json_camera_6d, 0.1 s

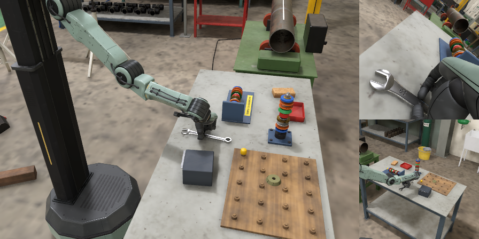R 107 70 1497, 3 80 60, 37 -56 74, 6, tips 22 37 130, 24 70 131, 8 54 76, -13 52 68. Base. Camera 894, -2 -83 -56
{"arm": {"position": [0.107, 0.070, 1.497], "rotation": [-0.928, -0.200, 0.315, 0.372, -0.563, 0.738], "gripper": 0.006, "thumb": [0.022, 0.037, 0.130], "index": [0.024, 0.070, 0.131], "middle": [0.008, 0.054, 0.076], "ring": [-0.013, 0.052, 0.068]}, "base": [0.000, 0.000, 0.000]}

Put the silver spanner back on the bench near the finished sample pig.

{"arm": {"position": [0.106, 0.071, 1.498], "rotation": [-0.928, -0.199, 0.317, 0.372, -0.562, 0.738], "gripper": 0.000, "thumb": [0.022, 0.043, 0.127], "index": [0.025, 0.065, 0.128], "middle": [0.008, 0.054, 0.075], "ring": [-0.013, 0.051, 0.069]}, "base": [0.000, 0.000, 0.000]}
